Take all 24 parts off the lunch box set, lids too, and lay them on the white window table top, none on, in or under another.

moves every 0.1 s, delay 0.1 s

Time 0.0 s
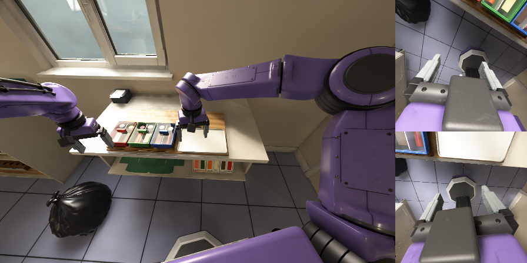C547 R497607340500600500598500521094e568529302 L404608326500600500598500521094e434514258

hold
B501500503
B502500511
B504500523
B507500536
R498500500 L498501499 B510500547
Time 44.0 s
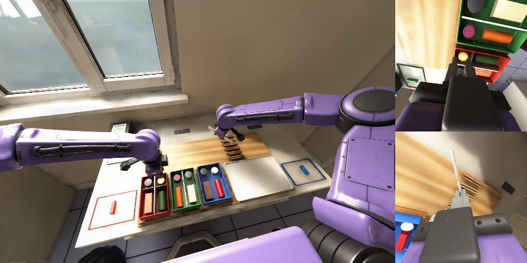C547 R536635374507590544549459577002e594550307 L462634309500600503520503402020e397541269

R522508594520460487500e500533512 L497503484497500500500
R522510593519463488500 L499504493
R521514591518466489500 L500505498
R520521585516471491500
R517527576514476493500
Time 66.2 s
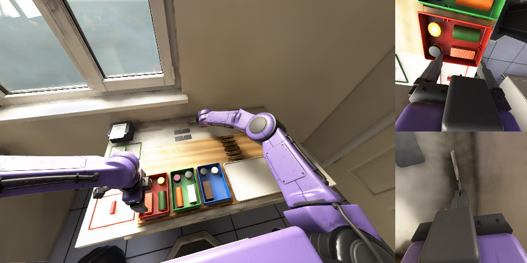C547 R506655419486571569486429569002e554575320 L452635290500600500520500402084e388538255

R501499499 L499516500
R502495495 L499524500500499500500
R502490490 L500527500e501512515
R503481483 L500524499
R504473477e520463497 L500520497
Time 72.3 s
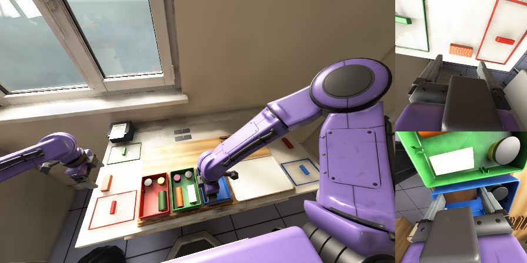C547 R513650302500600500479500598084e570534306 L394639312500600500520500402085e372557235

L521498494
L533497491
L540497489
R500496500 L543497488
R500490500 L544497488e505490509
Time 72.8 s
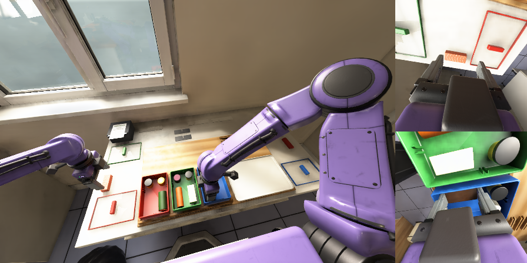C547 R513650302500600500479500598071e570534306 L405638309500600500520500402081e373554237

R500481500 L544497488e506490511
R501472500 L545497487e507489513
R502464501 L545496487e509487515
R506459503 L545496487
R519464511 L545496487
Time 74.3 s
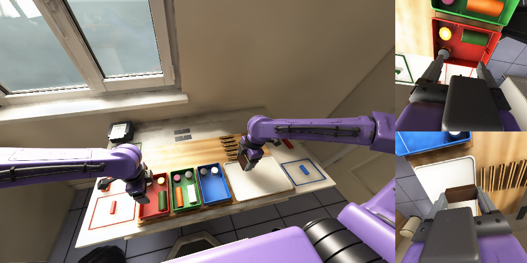C547 R560635331499600500479500598071e620549280 L455634295499600500521500402081e392537260

R579508546e520531484 L536497489
R579507547e513527492 L524500492
R579507547e507521499 L514502496
R580507547e502514505 L505504499
R580508547e496506512 L501504500
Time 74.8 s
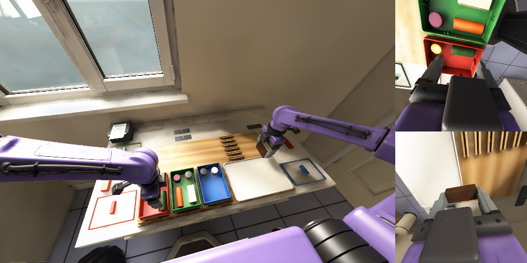C547 R588638348499600499479500598071e625559277 L465634293500600500520500402081e399534265

R580510547e491502519 L500503500
R579513546e486502527
R574520544e482505533 L500501500
R566527540e479511537
R549534530
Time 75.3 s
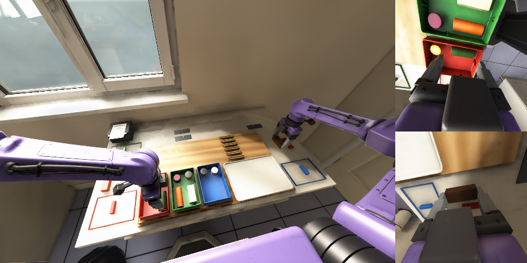C547 R617643365499600499479501598071e620560287 L465635293500600500520500402081e400535266

R532538520
R517536511
R508530505
R504520502
hold
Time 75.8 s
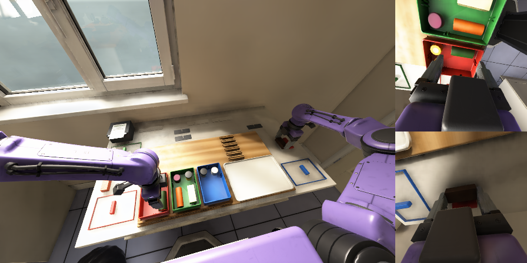C547 R625656370500600500479500598071e615566294 L465635293500600500520500402081e400535265

hold
R500501500
hold
hold
R500500500500500500514 L500508500
R500499500 L500516499
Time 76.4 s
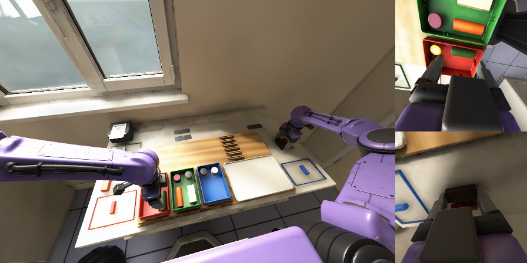C547 R625657370500600500479500598086e615566295 L465635293500600500520500402081e400535266

R500492500 L500524499
R500482500 L499527499
R500468500 L499524499
R500458500 L500520498e503510511
R500455499 L500517497
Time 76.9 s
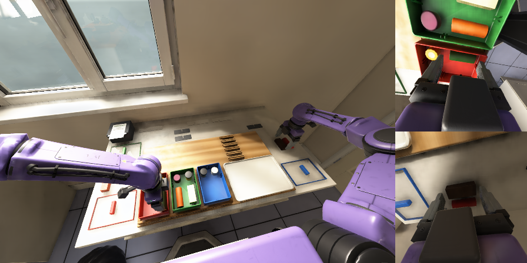C547 R625648370500600501479499598085e616563293 L465645292500600500520500402081e402538270

R500461499 L500515497
R500473499 L500515498
L500514499
L500510500
hold
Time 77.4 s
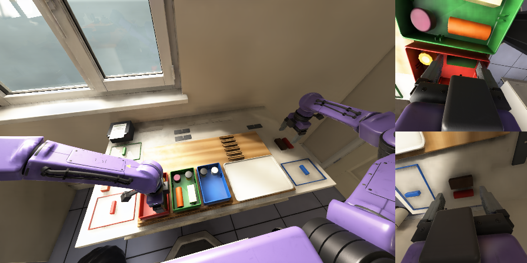C547 R625639370500600500479500598085e618560290 L465650292500600500520500402081e403541273

hold
hold
hold
R490499495500500500495 L500500500500500500483
R479499488e510501487
R461499478e515499478
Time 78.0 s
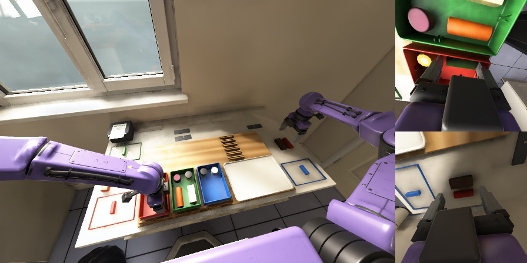C547 R624639370500600500479500598080e618559289 L465650292500600500520500402071e403541274

R446498469e517499473 L500499499
R432497462e516499473 L500495499
R424496458e513499476 L500490500
R419496456e509497481 L500480500
R418496454e503492489 L499472500
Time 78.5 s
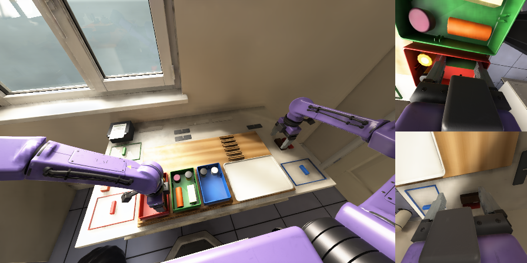C547 R603638358500600501479499598080e624559279 L465649292500600500521500402069e403540273

R417496453e497486497 L498463501
R418496453e491480504 L493459503
R418496453e485474511 L478462509
R418496453e478469517 L461470515
R417497453e470466524 L441481523500499500500
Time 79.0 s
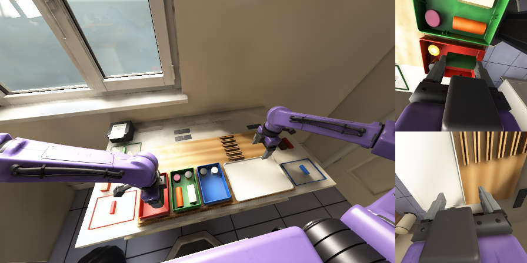C547 R569637339500600501480499598080e620552280 L460634294500600500520500402069e395536262

R416497453e462464529 L427489529
R416497453e454464532 L417496533500498500500
R417497453e446465533 L413501534
R417498452e438467533 L413508534
R417498452e431470531 L415517532500499501500
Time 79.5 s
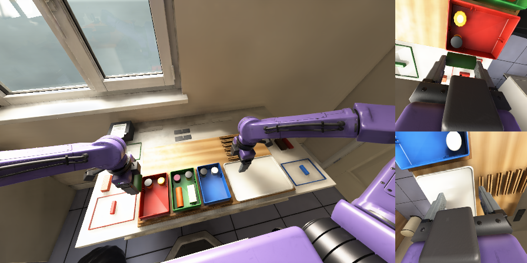C547 R541635324501600501480499598080e603538292 L435632304501600500522500402069e380545247

R416498452e425473528 L424532529500498502500
R417498452e421478523 L436547523
R420498454e421483517 L456555516
R426498457e426488511 L473555509
R438498463 L487547504
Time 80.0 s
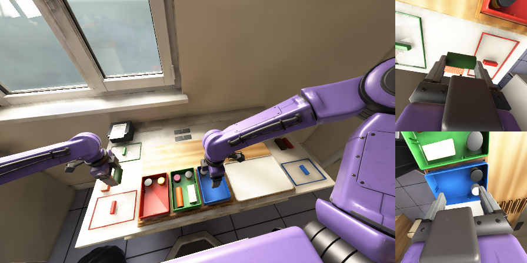C547 R511634307501600501480499598080e575528300 L410645314501600500524499403069e376555247

R452499471 L495536502
R470501481 L499522501
R483503490 L500512500500500500500
R493504496
R497504498
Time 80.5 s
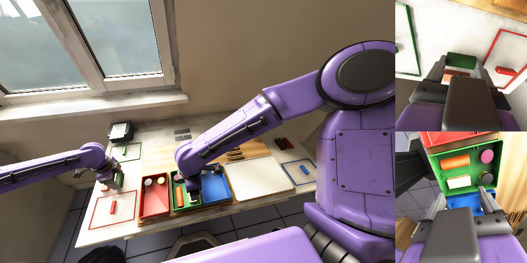C547 R496634298500600501479500598080e561527301 L408656315500600500524500403069e376558250

R499503499
hold
R500501500
hold
hold
R500508500 L500500500500500500514
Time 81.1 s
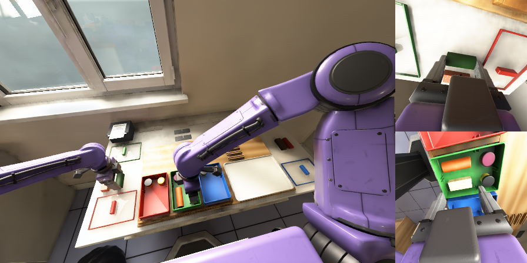C547 R496635298500600500479500598080e561527301 L408657315500600500524500403069e376558250

R500516500 L500498500
R499524500 L500492500
R499526500 L500482500
R500524500e487511509 L500469500
R501520499 L500458500e497489484
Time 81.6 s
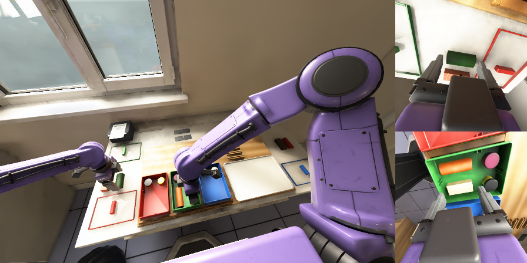C547 R496643298500600500479500598080e556530303 L408653315500600500524500403083e376557249

R501517499 L501456499
R501516498 L501460499
R500515499 L500473499
R500514499 L500485500
hold
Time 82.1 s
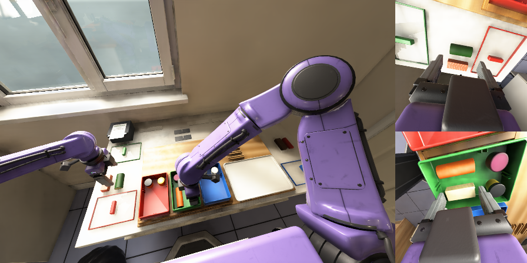C547 R496649298500600500480500598080e553533305 L408639315500600500524500403083e375553244

R500506500
hold
hold
hold
R500500500500500500482 L510499498500500500503
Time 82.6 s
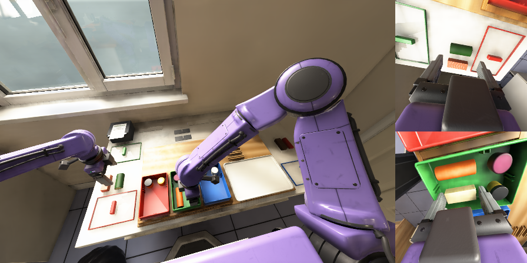C547 R496651298500600500479500598080e552534305 L408639315500600500524500403083e375553244

L520499495
L531497492
R501499500 L538497490
R501495500 L541497490500501500500e509490512
R500489500 L543497490e510490514
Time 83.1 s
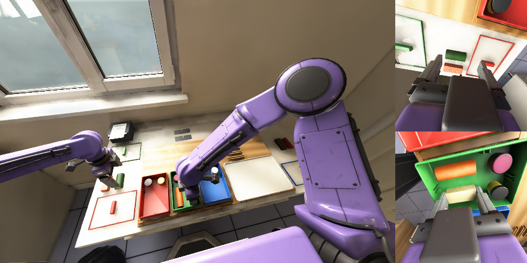C547 R496650298500600500479500598067e552534305 L418638312500600500524500403086e378549247

R500480500 L543497489
R500472500 L543497489
R503463501 L543497489
R508459504 L543497489
R521464513e544490491 L543497489500501499500
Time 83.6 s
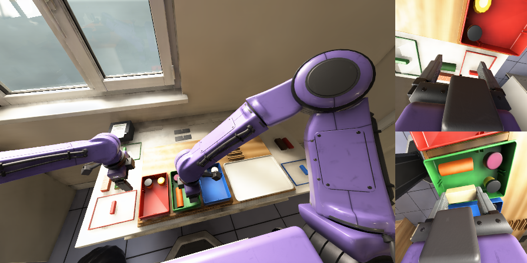C547 R497638298500600500479499598067e559529302 L436637308500600500523500403086e383545253

R537473522e556497493 L543496489
R555485533e568505493 L543497489e520490520
R568494540e575512490 L544497489500501500500e522490521
R576501544e577518486 L544497489
R579504545e576523481 L543496489
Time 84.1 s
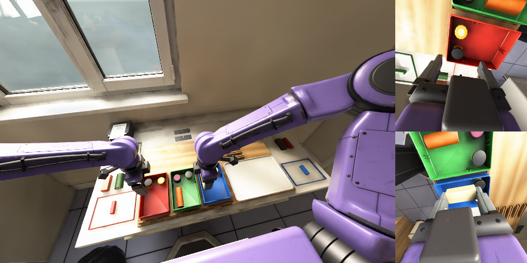C547 R515633310499600500479500598067e584530299 L451636304500600500522500402086e391540261

R580506546e572527477 L543496489
R580507546e566531474 L543497489
R581507547e560533472 L543497489
R581507547e552534472 L543497489500501500500
R582507547e545535473 L543497489
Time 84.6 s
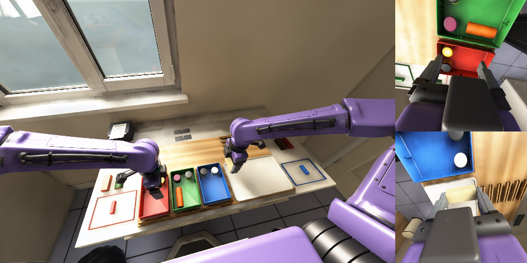C547 R545635328499600500479500598067e609542289 L467635300499600500522500402086e403536269

R582507547e537534476 L542497489
R582508547e530533480 L539497490
R581507547e522529485 L534498492
R581507547e516526490 L524500494
R582507547e509520497 L513503497
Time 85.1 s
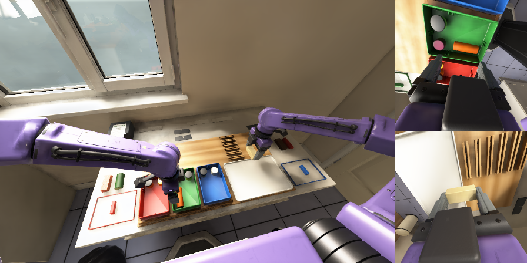C547 R574638345499600500479500598067e621554281 L481634297499600500521500402086e414533274

R582510547e503516504 L505504499
R581513546e497512512 L501504500
R576520544e492511519 L500503500
R569526540e488512525 L500502500
R553534531
